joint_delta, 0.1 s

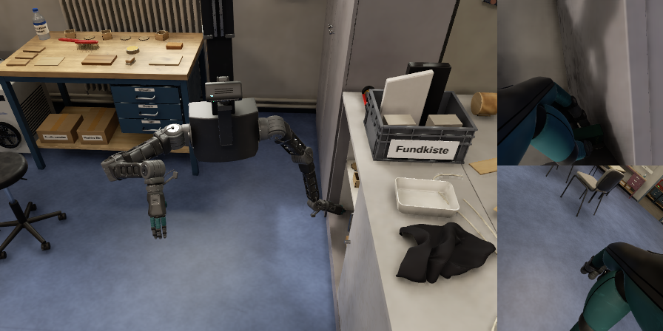R joints 84 57 -58 104 -112 89 -140, 581 -288 709, 0 0 -100, 100 0 0, 96, tips 15 -12 123, 21 106 124, 4 106 125, -13 107 122. L joints -25 36 -26 43 -32 -56 94, -43 693 34, -64 54 -55, -64 -77 0, 13, tips 15 -34 123, 24 -61 125, 7 -62 125, -10 -41 57. Torso joints 4. Base. Camera 1716 -78 1887, -77 9 -63, 13 99 -2

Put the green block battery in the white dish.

L477513511557517471477487t502486495i498509497m499507497r500499499 B500500500
